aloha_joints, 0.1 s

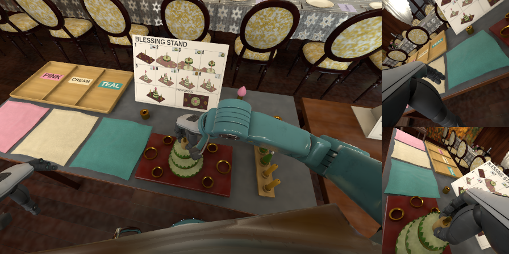R joints 42 29 -59 130 -150 84 -130, 371 -26 167, -7 14 -99, 88 48 0, 16, tips 15 31 124, 21 63 125, 3 62 125. L joints -32 33 33 143 42 -75 10, 295 379 144, 0 0 -100, -100 0 0, 96, tips 15 12 123, 21 -106 124, 4 -106 125. Torso joints 364. Base. Head -8 55. Camera 121 -10 609, 57 -8 -82, -14 -99 0
[-0.552, 0.584, 0.569, 2.488, 0.734, -1.315, 0.170, 1.00, 0.015, 0.012, 0.123, 0.021, -0.106, 0.124, 0.004, -0.106, 0.125, 0.737, 0.511, -1.031, 2.268, -2.620, 1.475, -2.274, 0.17, 0.015, 0.031, 0.124, 0.021, 0.063, 0.125, 0.003, 0.062, 0.125, 0.364, 0.000, 0.000, 0.000, -0.139, 0.961]

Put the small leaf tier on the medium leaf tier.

[-0.552, 0.584, 0.569, 2.487, 0.734, -1.315, 0.171, 1.00, 0.015, 0.012, 0.123, 0.021, -0.106, 0.124, 0.004, -0.106, 0.125, 0.736, 0.512, -1.031, 2.268, -2.620, 1.474, -2.274, 0.02, 0.016, 0.036, 0.123, 0.021, 0.058, 0.124, 0.004, 0.059, 0.125, 0.364, 0.000, 0.000, 0.000, -0.138, 0.961]
